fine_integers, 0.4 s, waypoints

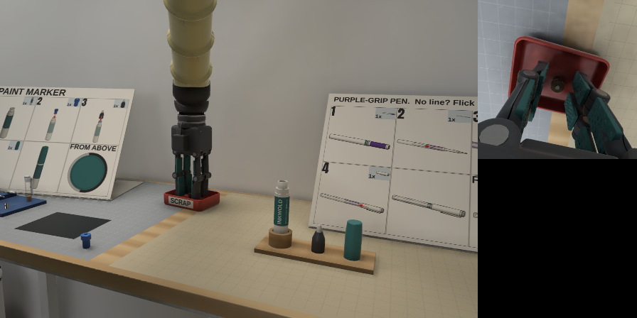R 696 301 40, 0 0 -100, 38 -92 0, 34. Camera 272 -453 269, 59 79 -18, 81 -59 2
69640,30147,4003,30797,6094,7,3370

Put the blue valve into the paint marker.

69669,30141,4816,30759,6221,21,3366
